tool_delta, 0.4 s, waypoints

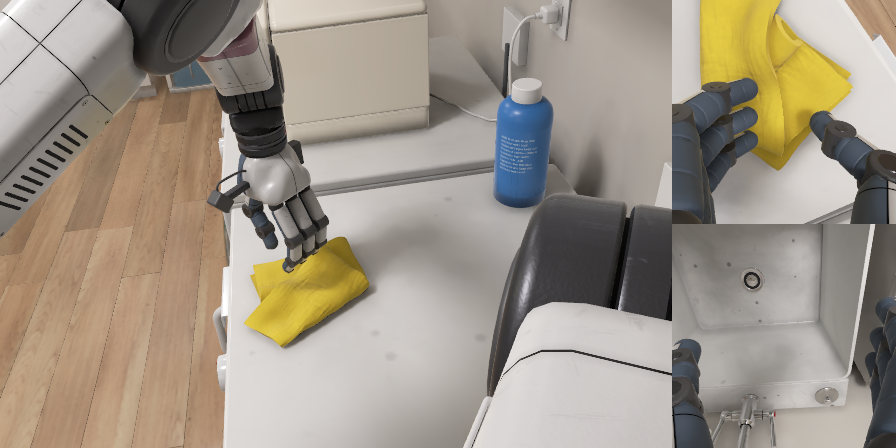R 66 354 104, 0 100 0, -11 0 99, 126, tips 0 -75 145, 23 74 147, 0 74 147, -23 74 147. L -118 528 693, 4 100 -5, -74 6 67, 40, tips 0 29 145, 23 -28 147, 0 -28 147, -23 -28 147. Camera 901, -6 58 81, 100 9 0

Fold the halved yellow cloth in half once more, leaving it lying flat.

R500500500 L508488528495498473499t500500500i500501500m500501500r500501500
